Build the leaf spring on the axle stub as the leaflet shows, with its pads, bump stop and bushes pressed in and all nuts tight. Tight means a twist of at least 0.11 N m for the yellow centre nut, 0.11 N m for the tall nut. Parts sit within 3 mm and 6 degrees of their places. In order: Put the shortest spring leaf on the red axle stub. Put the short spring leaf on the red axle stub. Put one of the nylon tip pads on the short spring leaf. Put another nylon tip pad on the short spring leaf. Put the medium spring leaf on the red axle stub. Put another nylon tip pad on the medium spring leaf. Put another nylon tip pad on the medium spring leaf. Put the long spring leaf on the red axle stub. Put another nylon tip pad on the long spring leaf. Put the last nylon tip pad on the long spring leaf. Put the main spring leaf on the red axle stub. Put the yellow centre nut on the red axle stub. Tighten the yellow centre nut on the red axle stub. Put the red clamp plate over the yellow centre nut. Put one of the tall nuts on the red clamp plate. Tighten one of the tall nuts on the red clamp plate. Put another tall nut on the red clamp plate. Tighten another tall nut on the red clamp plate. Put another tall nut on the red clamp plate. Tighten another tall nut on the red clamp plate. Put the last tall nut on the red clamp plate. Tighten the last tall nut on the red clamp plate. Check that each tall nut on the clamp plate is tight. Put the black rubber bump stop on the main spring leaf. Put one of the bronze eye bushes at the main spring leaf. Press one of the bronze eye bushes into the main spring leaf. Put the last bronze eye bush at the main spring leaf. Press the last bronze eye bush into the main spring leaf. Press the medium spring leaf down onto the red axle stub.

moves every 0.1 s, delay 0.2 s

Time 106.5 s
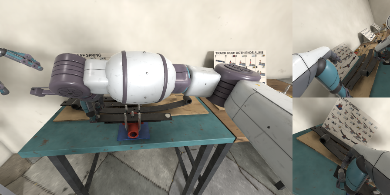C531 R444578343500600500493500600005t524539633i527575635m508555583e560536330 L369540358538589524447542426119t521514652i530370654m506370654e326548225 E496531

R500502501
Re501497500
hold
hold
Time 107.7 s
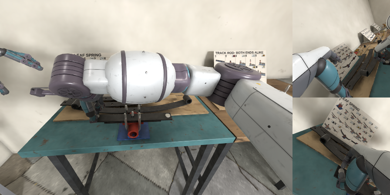C531 R443578343500600500493500600005t524539633i527574635m508555583e560535330 L369540358538589524447542426119t521514652i530370654m506370654e326548225 E496531

R499498500
R499500499
R499500499
hold
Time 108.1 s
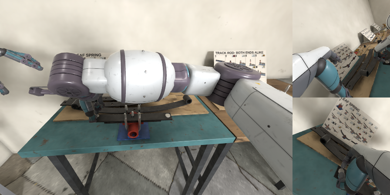C531 R443578343500600500493500600005t524539634i527574635m508555583e559535330 L369540358538589524447542426119t521514652i530370654m506370654e326548225 E496531

R499500500
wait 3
R501501500
hold
R501502500
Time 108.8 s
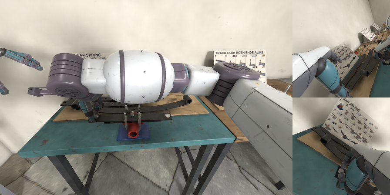C531 R443578343500600500493500600005t524539634i527574635m508555583e559535330 L369540358538589524447542426119t521514652i530370654m506370654e326548225 E496531

hold
hold
R500501499
hold
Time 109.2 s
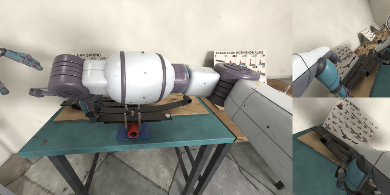C531 R443579343500600500493500600005t524539634i527574635m508555583e559535330 L369540358538589524447542426119t521514652i530370654m506370654e326548225 E496531

R500502500
hold
R500501500
hold
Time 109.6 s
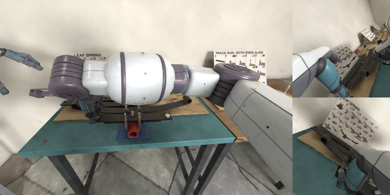C531 R443579343500600500493500600005t524539634i527575635m508555583e559535330 L369540358538589524447542426119t521514652i530370654m506370654e326548225 E496531

hold
R500501500
hold
R500502500
hold
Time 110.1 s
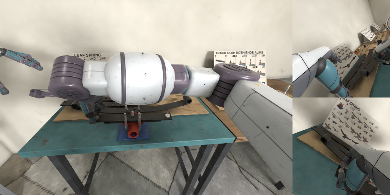C531 R443579343500600500493500600005t524539634i527575635m508555583e559536330 L369540358538589524447542426119t521514652i530370654m506370654e326548225 E496531

R500503500
hold
R499503500
R500503500
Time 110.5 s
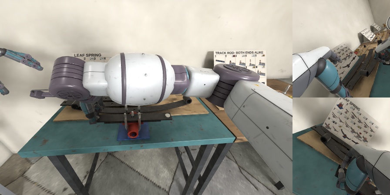C531 R443580343500600500493500600005t524539633i527575635m508555583e559536330 L369540358538589524447542426119t521514652i530370654m506370654e326548225 E496531

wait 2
R500502500
R501501500
R500499500
R500498500
hold
R500497500
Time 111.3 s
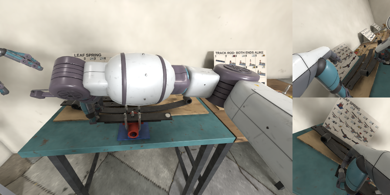C531 R443580342500600500493500600005t524539634i527575635m508555583e560536330 L369540358538589524447542426119t521514652i530370654m506370654e326548225 E496531

hold
hold
hold
R500500500
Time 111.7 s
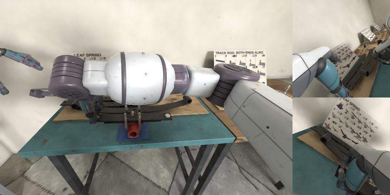C531 R443579342500600500493500600005t524539634i527575636m508555583e560536330 L369540358538589524447542426119t521514652i530370654m506370654e326548225 E496531

hold
R500501500
hold
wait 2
Rt500502499i500498499
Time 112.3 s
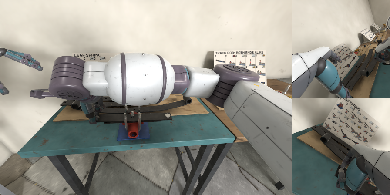C531 R443579343500600500493500600005t524539634i527575636m508555583e560536330 L369540358538589524447542426119t521514652i530370654m506370654e326548225 E496531

Rt500499500i500499500
Ri500501500
hold
Rt500498500i500502500
Rt500496500i499505500m500499504
Rt500493501i499508500m500499507
Rt500496500m500500507
Rm500500505
Rm500500503
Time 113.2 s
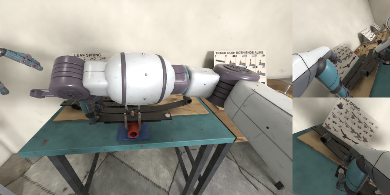C531 R443579343500600500493500600011t524535634i526580636m508554587e560536330 L369540358538589524447542426119t521514652i530370654m506370654e326548225 E496531

Rm500500502
hold
Rm500500501
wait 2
R500497500t501497500i500503500
R500492500t500495500i499505500
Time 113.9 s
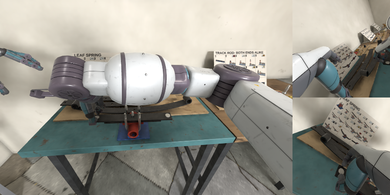C531 R443579343500600500493500600015t524533634i526584636m508554593e560536330 L369540358538589524447542426119t521514652i530370654m506370654e326548225 E496531

R499486500
R498483501t500497500e499488500
R497479506
R496476514e499474498
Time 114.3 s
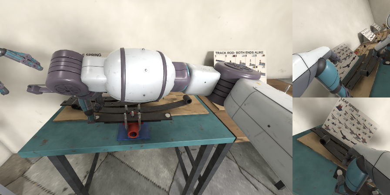C531 R443575343500600500493500600022t524528634i525588636m508554593e559534330 L369540358538589524447542426119t521514652i530370654m506370654e326548225 E496531

R494476523e499465496
R493478530502500500500
R493484532504500501500
R494491532506500501500e498496500
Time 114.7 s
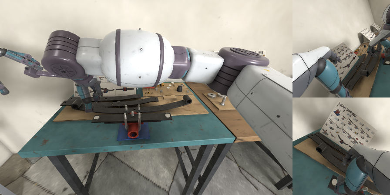C531 R441566350501600500493500600023t524528633i525589636m508554593e558525329 L369541358538589524447542426119t521514652i530370654m506370654e326549226 E496531

R496494530506500501500 Le500503501
R496495526506500501500
R496494520505500501500
R497499515504500501500
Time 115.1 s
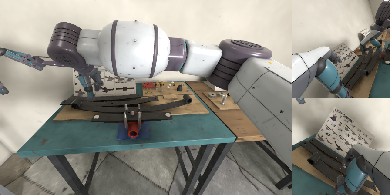C531 R439561363500600507493493599023t524528633i525589636m508554593e557520328 L370540358538589524447542426119t521514652i530370654m506370654e326549225 E496531

R497499513504500501500
R497499512503500500500
R498499507502500500500
hold
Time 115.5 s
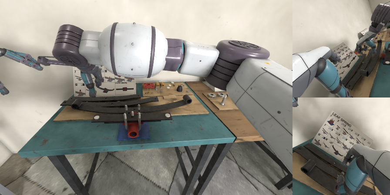C531 R437560370499599513493487599023t524528633i525589636m508554593e555520329 L369540358538589524447542426119t521514652i530370654m506370654e326548225 E496531

hold
hold
hold
Rt500497504i500504506m500500505
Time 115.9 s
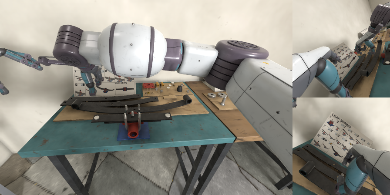C531 R437560371499599514493486599023t524528633i525589636m508554593e555520329 L369540358538589524447542426119t521514652i530370654m506370654e326548225 E496531

Rt500487515i500517516m499504524
Rt501473519i501532517m498529550
Rt500467514i504530511m498566554
Rt499472504i506522502m499563535
Rt497485499m500542510
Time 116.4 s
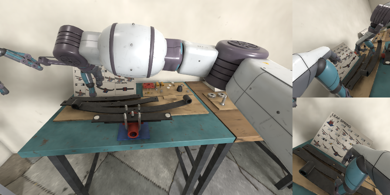C531 R437560371499599514493486599048t524514648i524608652m507559620e555520329 L369540358538589524447542426119t521514652i530370654m506370654e326548225 E496531

Rt497494498m500521500
hold
hold
R499501504t500504501i500498501m500497500
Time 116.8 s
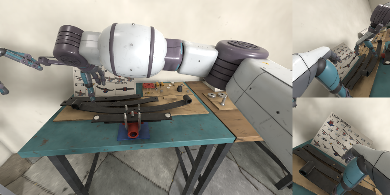C531 R437560371499599514493486599118t522487652i530629654m506624655e555520329 L369540358538589524447542426119t521514652i530370654m506370654e326548225 E496531

R499503508499500500500t500507502i500494501m500492500
R498505513498500500500t500510501i500491500m500489500
R498506518498500500500t500511501i500490500m500489500
R497507522497500500500t500511500i500490500m500489500e494504501
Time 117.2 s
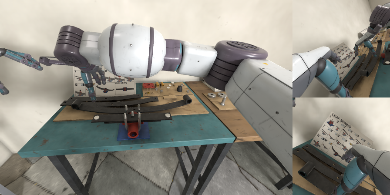C531 R437560373499599514493486599115t521490653i530626655m506626655e554520329 L369540358538589524447542426119t521514652i530370654m506370654e326548225 E496531

R496508526497500500500t500510500i500490500m500489500
R496508527497500500500t500510500i500490500m500489500
R495509527497500500500t500510500i500490500m500489500e488505501
R496512525497500500500t500510500i500489500m500489500
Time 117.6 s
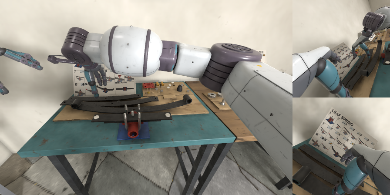C531 R435563381500600509493491599087t521504654i530612655m506612655e552522329 L370540358538589524447542426119t521514652i530370654m506370654e326548226 E496531

R496515523498500500500t500509500i500489500m500489500
R496519521498500500500t500509500i500495500m500495500
R496521520498500500500t500507500i500496500m500495500
R497520517498500500500t500502500i500497500e491509500
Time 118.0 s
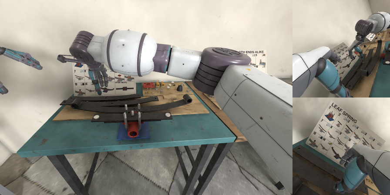C531 R434567391500600504493496600062t521516654i530599655m506598655e547525329 L370539358538589524447542426119t521514652i530370654m506370654e326548226 E496531

R497516514t500498500i500499500m499500500
R498512509500500501500t500504499i500496499m500498499
R499509506500500501500t500501500i500499500m500499500
R500504503500500500500t500503500i500498500
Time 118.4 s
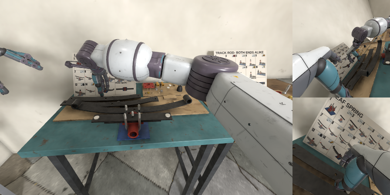C531 R432576399501600500492500600053t521520654i530594655m506594655e542530330 L369540358538589524447542426119t521514652i530370654m506370654e326548225 E496531

Rt501500500i500501500
Rt500501500m500501500
hold
R500501501
